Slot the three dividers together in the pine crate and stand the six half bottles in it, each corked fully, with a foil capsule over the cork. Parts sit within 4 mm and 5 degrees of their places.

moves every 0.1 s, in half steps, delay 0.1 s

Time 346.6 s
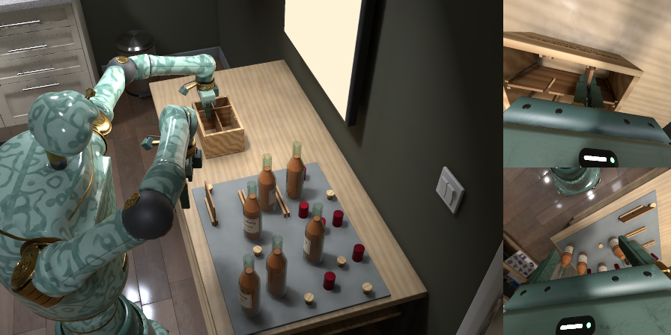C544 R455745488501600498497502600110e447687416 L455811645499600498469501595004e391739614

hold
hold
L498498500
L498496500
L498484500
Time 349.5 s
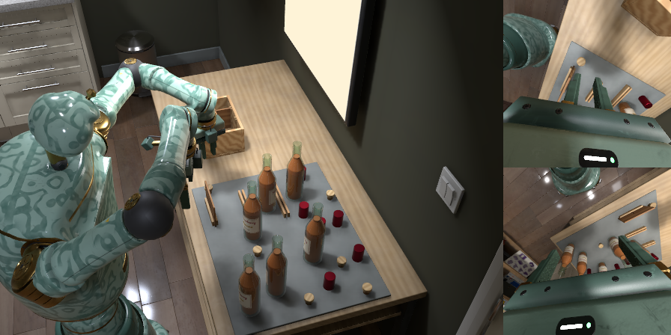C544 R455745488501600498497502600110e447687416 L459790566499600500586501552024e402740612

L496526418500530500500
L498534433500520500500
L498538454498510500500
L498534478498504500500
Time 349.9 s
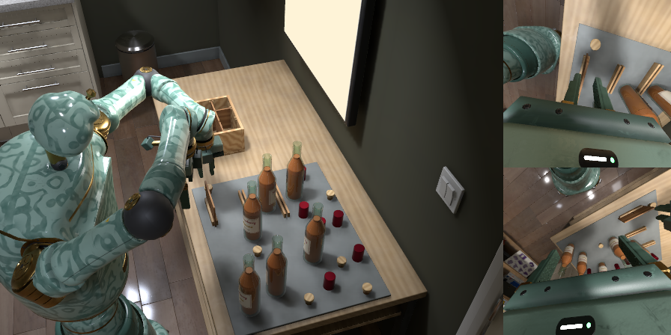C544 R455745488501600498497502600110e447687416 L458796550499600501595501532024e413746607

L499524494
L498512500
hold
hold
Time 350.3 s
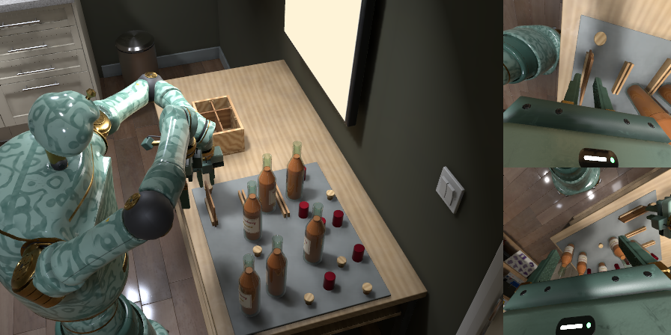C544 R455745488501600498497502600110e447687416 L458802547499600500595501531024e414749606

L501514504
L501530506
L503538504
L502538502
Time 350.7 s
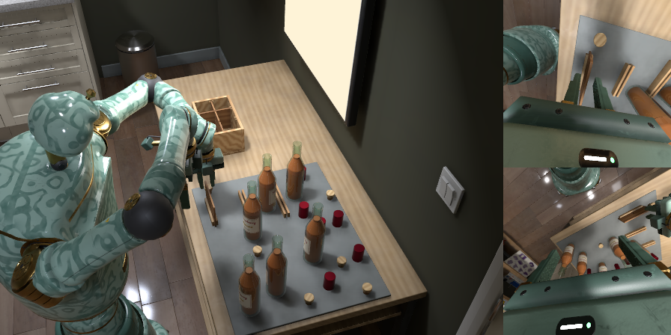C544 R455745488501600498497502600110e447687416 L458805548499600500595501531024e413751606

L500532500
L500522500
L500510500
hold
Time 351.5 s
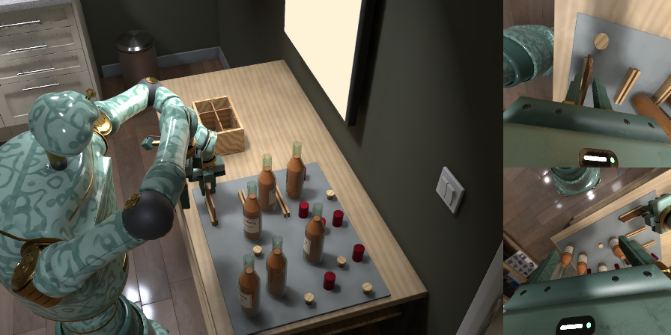C544 R455745488501600498497502600110e447687416 L458812548499600500595501531007e413754605

hold
L500492500
L500478500
L500458498
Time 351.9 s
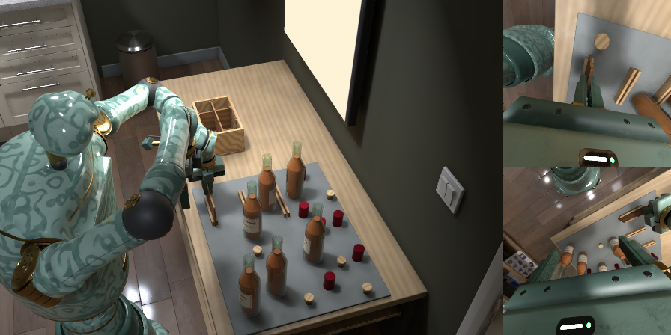C544 R455745488501600498497502600110e447687416 L458812548499600500595501531004e413754606

L500434498
L505416503502496500500
L510408510500488502500
L514412522500478502500
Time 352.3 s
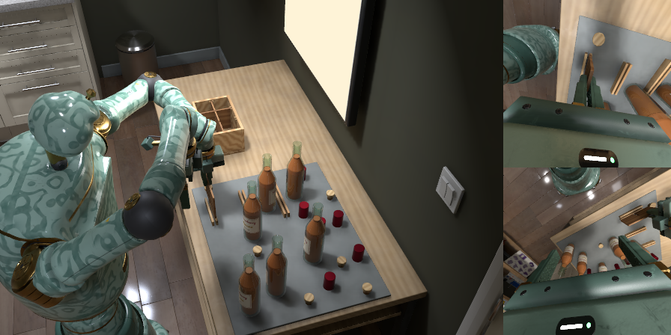C544 R455745488501600498497502600110e447687416 L458799548499600500595501532004e414748606

L518426535500472502500
L522444547500466500500
L523458553500464500500
L524468557500464500500
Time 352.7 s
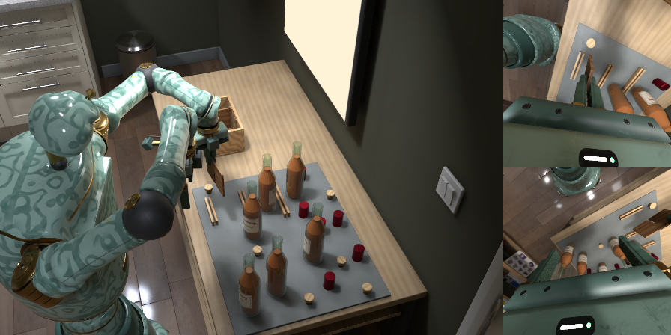C544 R455745488501600498497502600110e447687416 L463783555498600500587501550004e413741608

L523474561500464500500
L520478566502462500500
L516480568502462500500
L512484567500464500500
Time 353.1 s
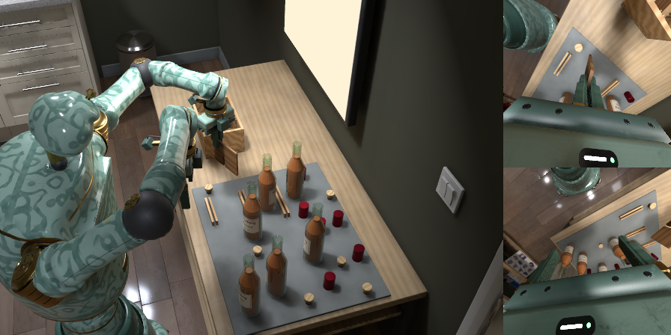C544 R455745488501600498497502600110e447687416 L468777568498600499570502572004e409737609

L510486567500464500500
L506490568502464500500
L502492569502464500500
L500494569502464498500
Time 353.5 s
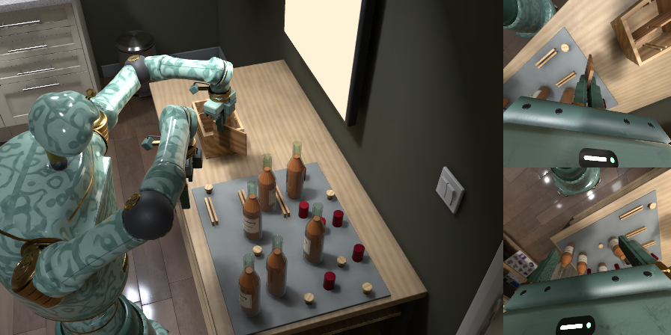C544 R455745488501600498497502600110e447687416 L471774583498600499548502588004e405736611

L498496569502464498500
L494498570500464500500
L492500570500464500500
L488500569502462500500
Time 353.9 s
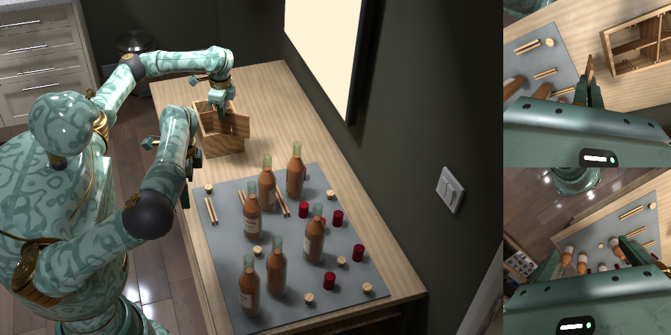C544 R455745488501600498497502600110e447687416 L471774598499600498522502597004e401735612

L483500568502462500500
L479502567500464500500
L475504563500464500500
L468508562502466500500
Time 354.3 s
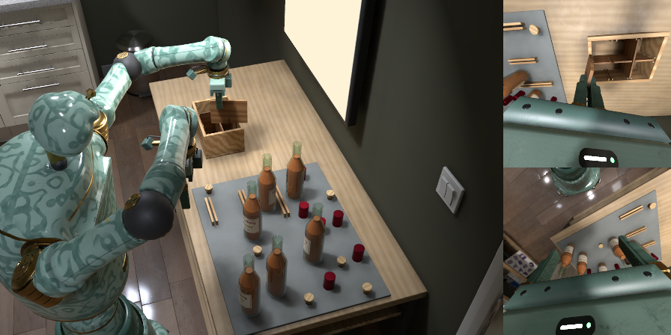C544 R455745488501600498497502600110e447687416 L469774613499600498494502600004e396735613

L464514561502470500500
L465526553500476500500
L472536537500484500500
L481538522
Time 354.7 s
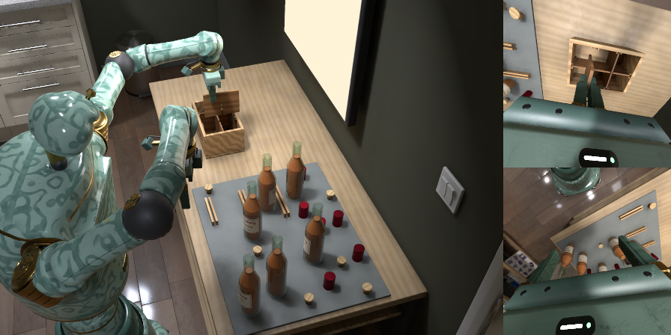C544 R455745488501600498497502600110e447687416 L462778627500600498472502596004e390734614

L492530510
L498518502
L500506498
hold
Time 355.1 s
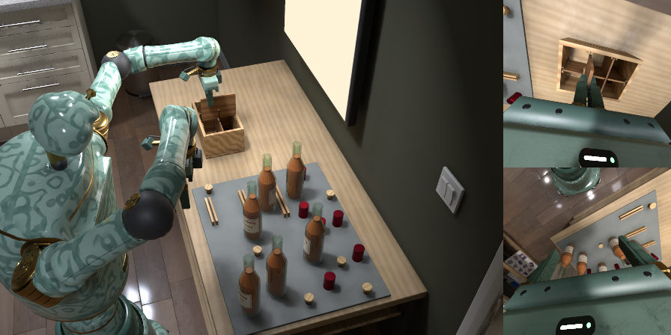C544 R455745488501600498497502600110e447687416 L460785630499600498469501595004e388734614

hold
hold
L500500498
L499504496
L497508496500498500500
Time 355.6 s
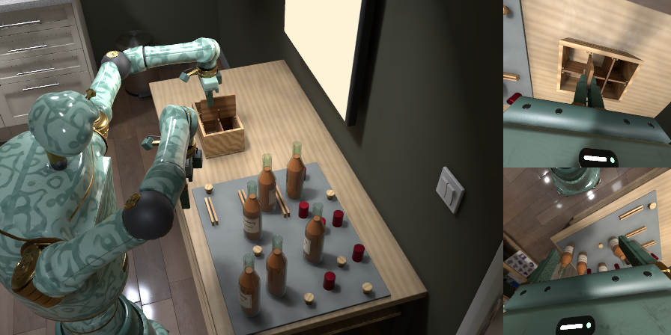C544 R455745488501600498497502600110e447687416 L460785629500600498469501595004e388734614

L498508498
L500508498
L500510498
L498510498
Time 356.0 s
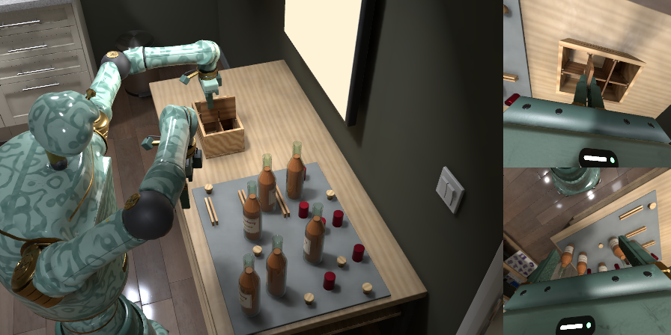C544 R455745488501600498497502600110e447687416 L460787629499600498469501595004e387734614

L498510500
L498508500
hold
hold
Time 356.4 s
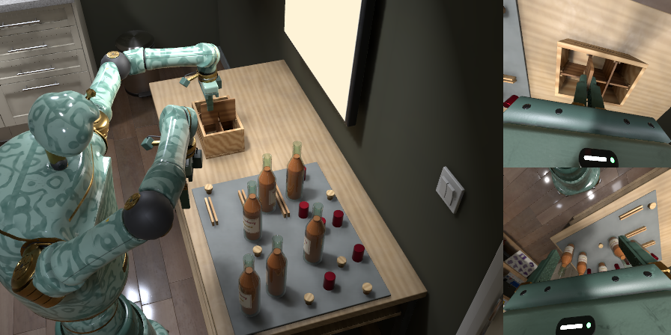C544 R455745488501600498497502600110e447687416 L459790629499600498469501595004e387735614

hold
L500512500
L500528500
L500542500
L498550500
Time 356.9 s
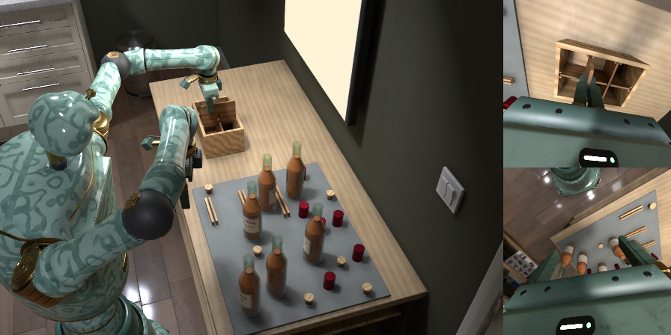C544 R455745488501600498497502600110e447687416 L459793629499600498469502595004e387735614

L498556500
L498556500
L500550500
L500542500
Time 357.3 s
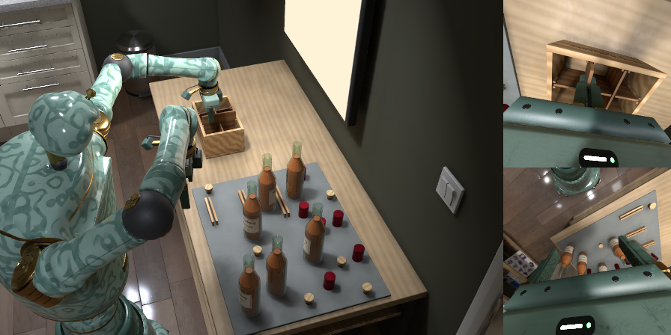C544 R455745488501600498497502600110e447687416 L459805629499600498469502595004e389737614

L500532500
L500520500502500500520
L500510500
hold
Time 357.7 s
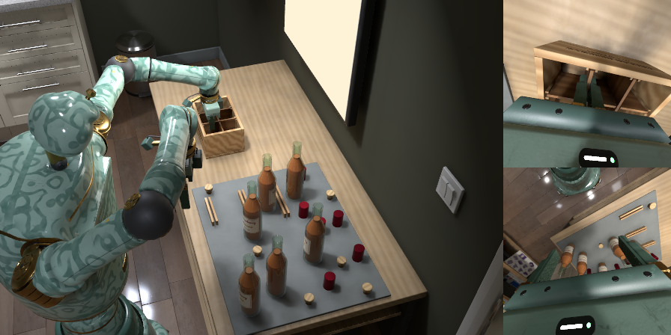C544 R455745488501600498497502600110e447687416 L460812629500600499469501595012e390738614

hold
L498496500
L498486500
L498470498
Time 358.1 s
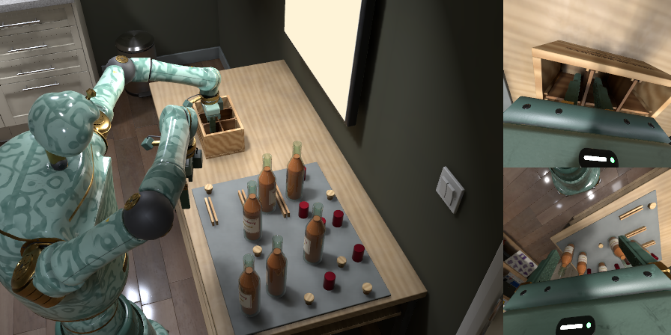C544 R455745488501600498497502600110e447687416 L460812629499600499469501595024e391738614

L503450491
L511434480500500498500
L523428459499500496500
L536430441501500494500
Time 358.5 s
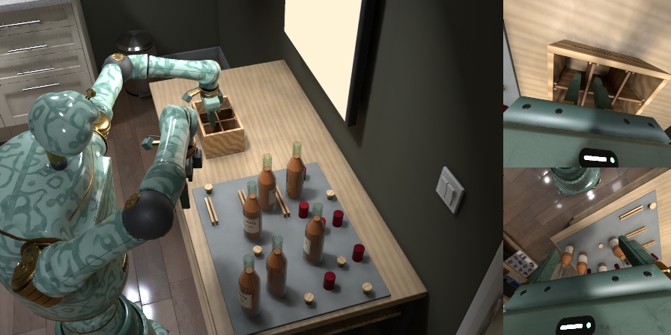C544 R455745488501600498497502600110e447687416 L461803627500600499469501595024e389736614

L546436427503500491500
L547442423502500489500
L547446419502500489500
L547448419502500489522
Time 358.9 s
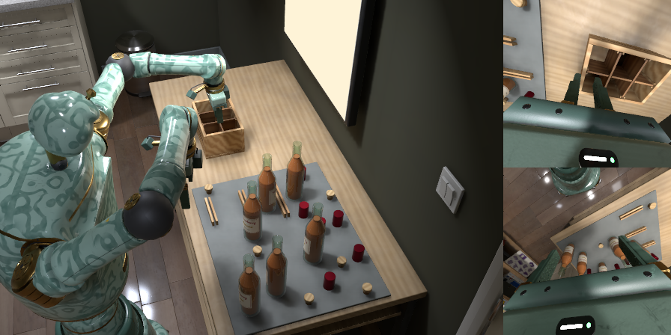C544 R455745488501600498497502600110e447687416 L469789613507600501469501595024e392736614

L548450416502500489500e546494494
L549452418502500489500e551494489
L550452416504502489500e558496486
L552460414502502489500
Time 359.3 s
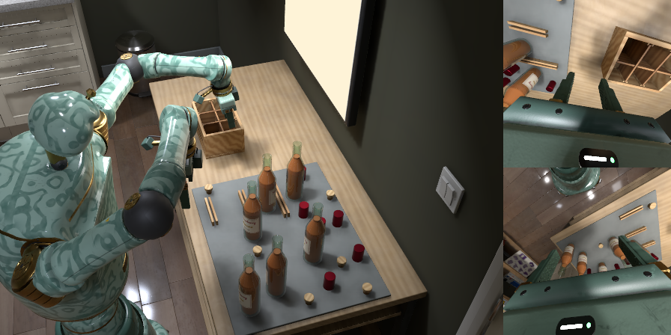C544 R455745488501600498497502600110e447687416 L480777596515599503469502595046e401735612

L554458413502500489500
L554458413502500489500
L552460414504500489500
L550464414504500489500
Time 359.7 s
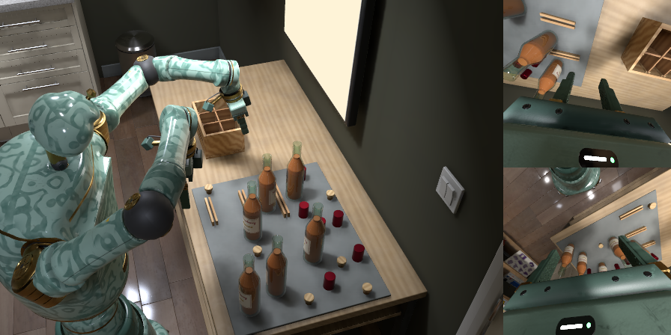C544 R455745488501600498497502600110e447687416 L491769577522597505469502595046e415734607

L550468414502500489500
L552472416502502489500
L547480423503502491500
L539488432501500492500
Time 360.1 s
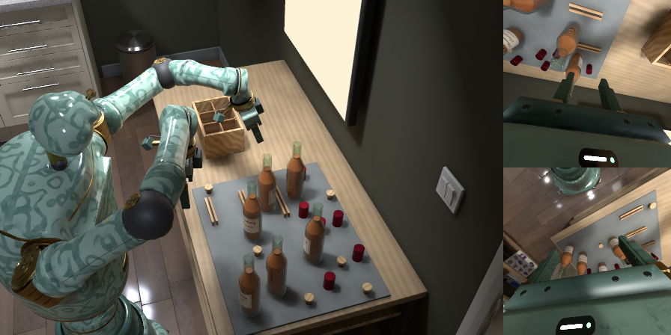C544 R455745488501600498497502600110e447687416 L502762559529595508470501595046e430731598

L528504450
L517520469
L509526484
L503522495
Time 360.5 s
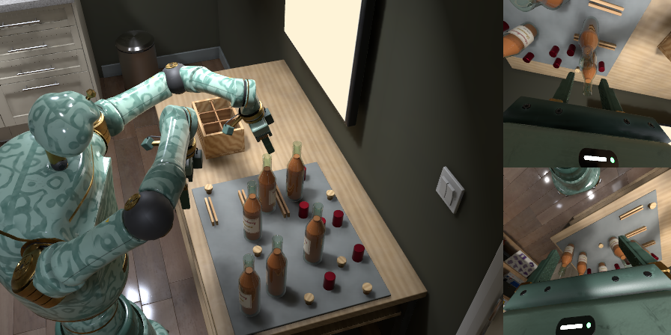C544 R455745488501600498497502600110e447687416 L509762547532594508469502595046e439731591

L500512500
hold
hold
hold
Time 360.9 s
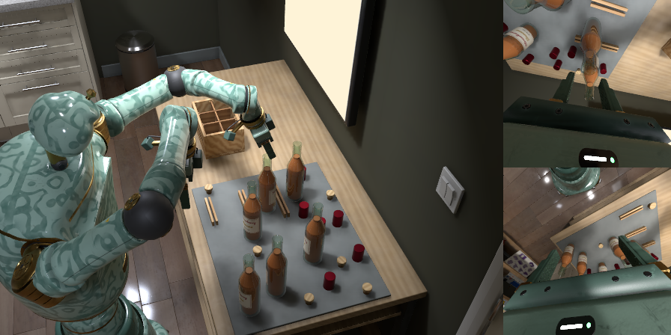C544 R455745488501600498497502600110e447687416 L510766547532594508470502595046e439733590

hold
hold
L498500500
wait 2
L498498500
hold
L498500500
L498510498
L497524496
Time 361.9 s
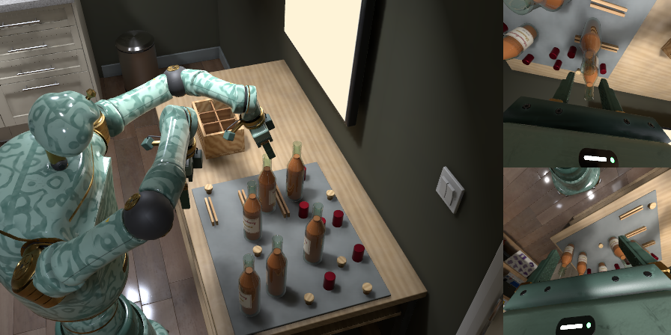C544 R455745488501600498497502600110e447687416 L509766547532594508470502595046e439733591

L497538496
L498546498
L498544500
L498538498
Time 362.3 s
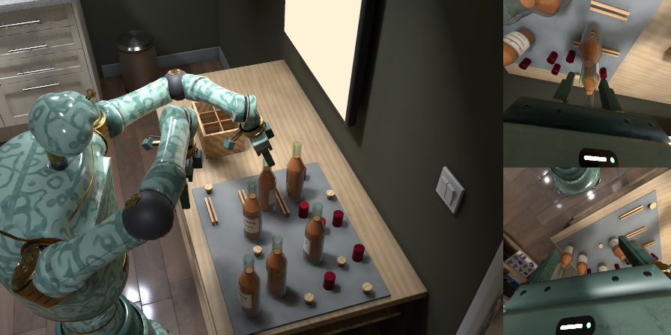C544 R455745488501600498497502600110e447687416 L509775546532594508470502595046e438737591

L498526498
L498516500
L498508502
hold
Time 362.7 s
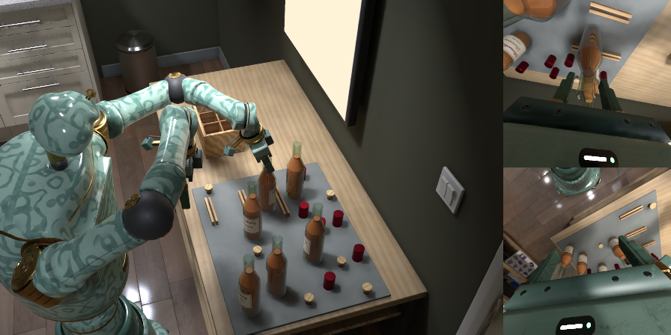C544 R455745488501600498497502600110e447687416 L509780546532594508470502595046e438740591

hold
L500498498502500498460
L500498498502500498460
L498500500500500500471
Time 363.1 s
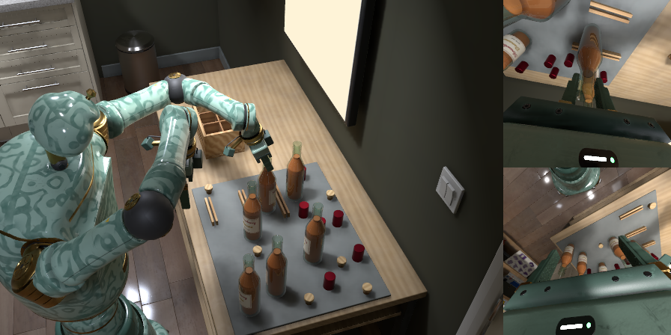C544 R455745488501600498497502600110e447687416 L509780546533594509470502595028e437740592

hold
L498498500
L500486498
L498470500
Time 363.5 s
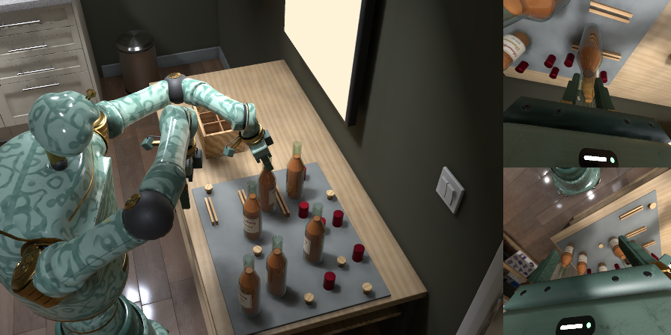C544 R455745488501600498497502600110e447687416 L509780546533594508470502595028e437740592

L496444513
L487424531
L480422558
L473432580
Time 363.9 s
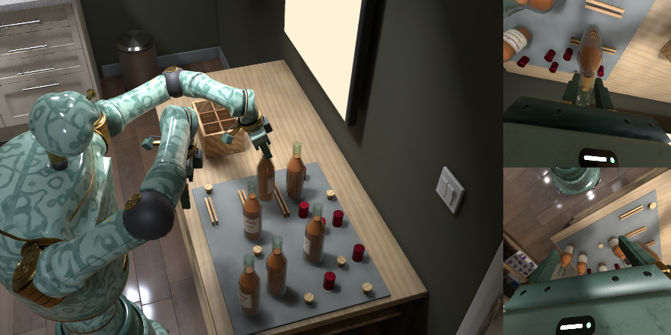C544 R455745488501600498497502600110e447687416 L507769551533594508470502595028e436736593

L470444593
L468454595
L466460597
L465460602
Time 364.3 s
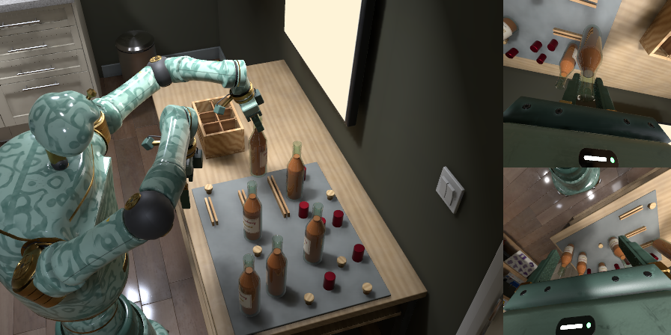C544 R455745488501600498497502600110e447687416 L501759571532594508470502595028e425732602

L463464602
L463468602
L463470602
L465470600
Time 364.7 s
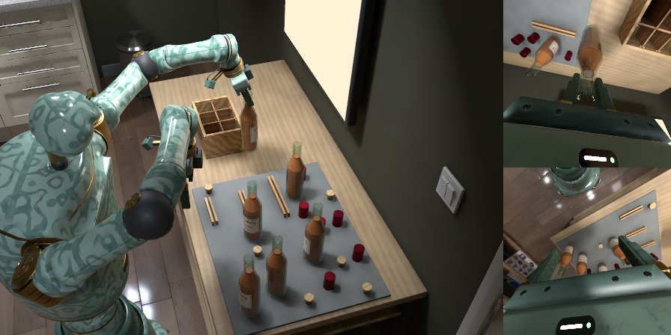C544 R455745489501600498497502600110e447687416 L494752593532594508470502595028e412731608

L465472600
L464476598
L465478600
L465478600
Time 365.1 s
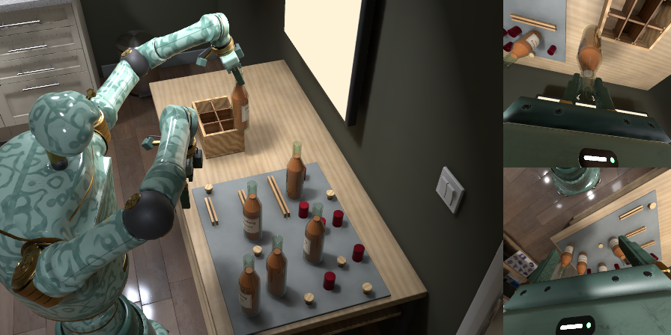C544 R455745489501600498497502600110e447687416 L486748615533594508470502595028e403731611

L461478600
L458478599
L456482597
L455488593
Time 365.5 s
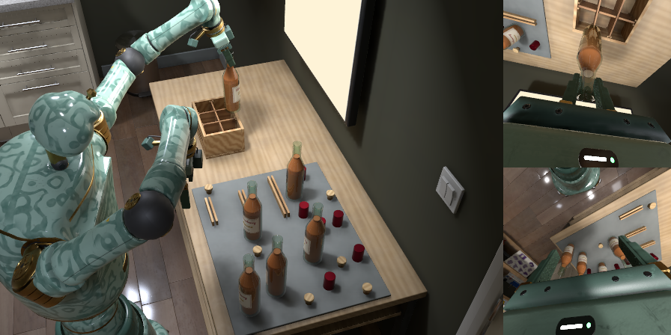C544 R455745489501600498497502600110e447687416 L478744637533594508470502595028e400730612

L458496583
L462504572
L471516552
L479526530
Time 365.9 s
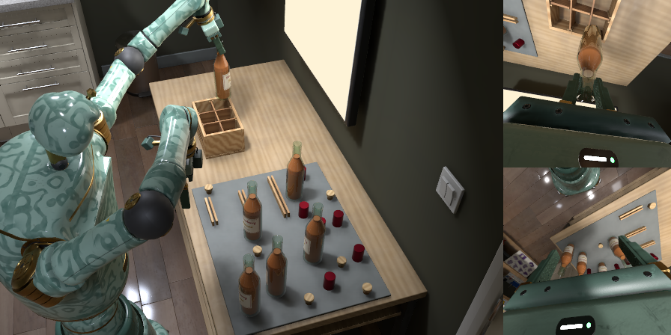C544 R455745489501600498497502600110e447687416 L470745655533594508470502595028e399729612

L488528512
L496520501
L501508496
hold
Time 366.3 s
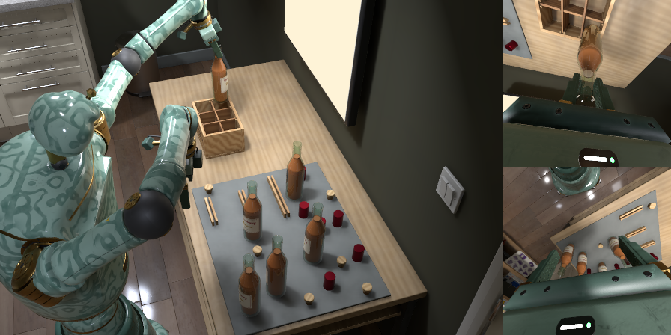C544 R455745489501600498497502600110e447687416 L468751658533594508470502595028e396731613

hold
L498494498
hold
L500500498
L502506498
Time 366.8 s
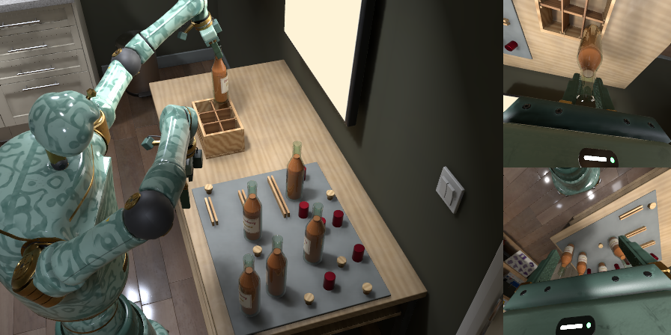C544 R455745489501600498497502600110e447687416 L468752658533594508470502595028e396731613

L500510498
L498510498
L498512498
L497514496
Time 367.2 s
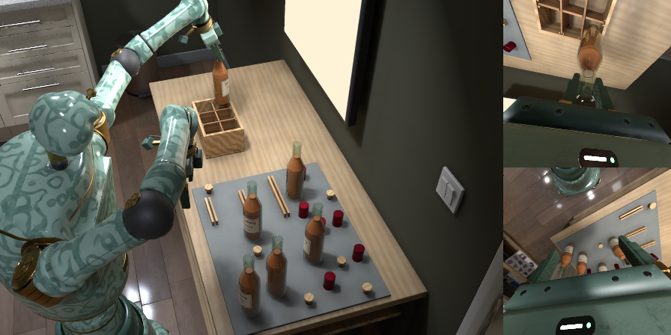C544 R455745489501600498497502600110e447687416 L469755658533594508470502595028e395732613

L499526496
L498538498
L496544499
L495548497
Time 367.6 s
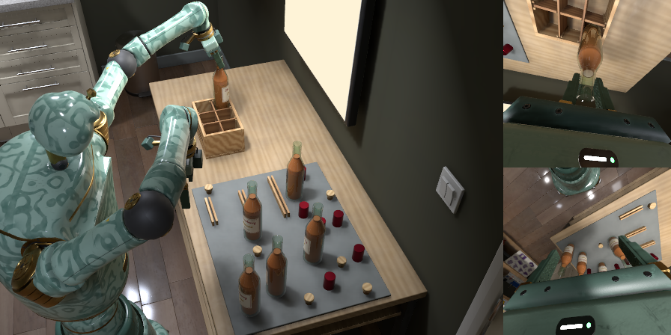C544 R455745489501600498497502600110e447687416 L469763658533594509470502595028e393733613

L495550497
L496548499
L496540499
L496532499
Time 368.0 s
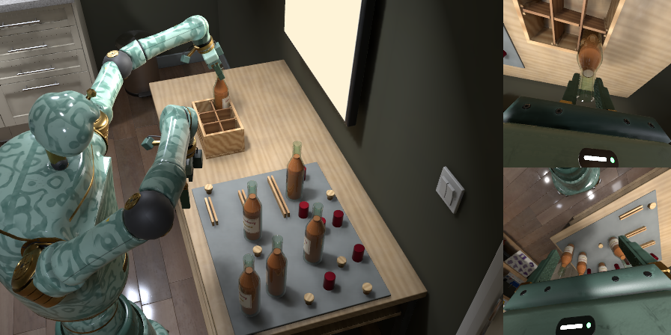C544 R455745489501600498497502600110e447687416 L469775658533594509470502595028e389734614

L498522498
L497512496
L497502496
hold
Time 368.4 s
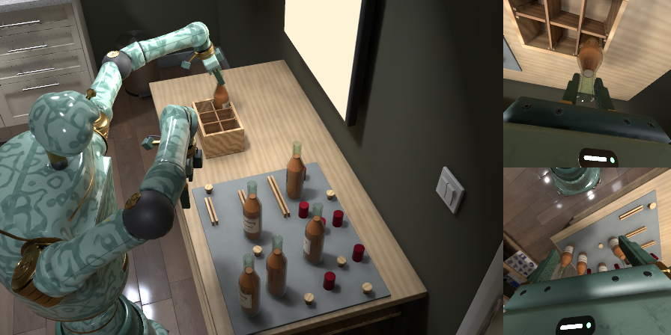C544 R455745488501600498497502600110e447687416 L468780658533594509470502595028e388734614

hold
L500496500500500500500
hold
hold
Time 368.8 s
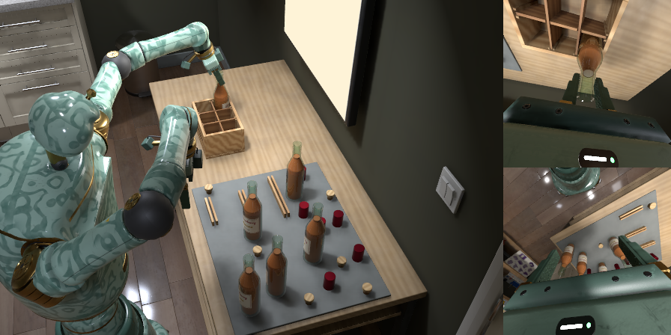C544 R455745488501600498497502600110e447687416 L468780658533594509470502595028e388734614

L498496498
L498494498
hold
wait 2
L500494498500500500518
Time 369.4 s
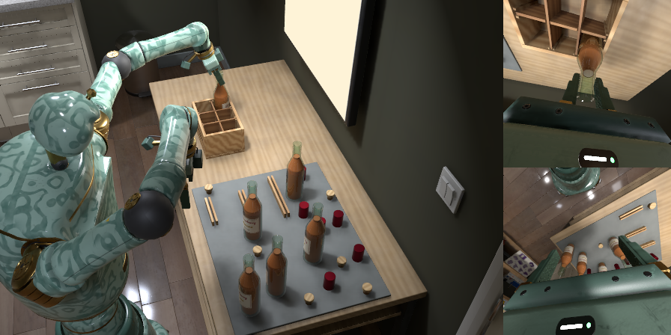C544 R455745489501600498497502600110e447687416 L468780658533594509470502595028e388734614

L500498498
hold
L498494500
L500480500
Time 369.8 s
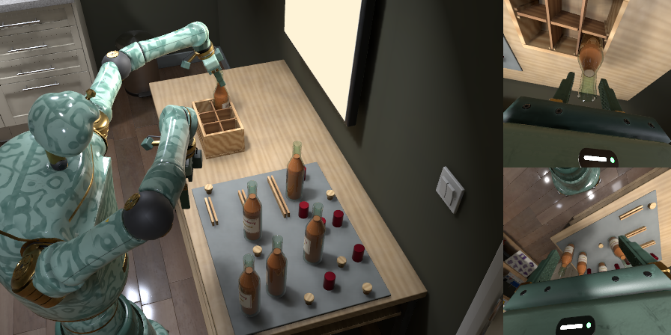C544 R455745488501600498497502600110e447687416 L468779658533594509470502595046e388734614

L504458497
L507436493
L518426476
L535426455
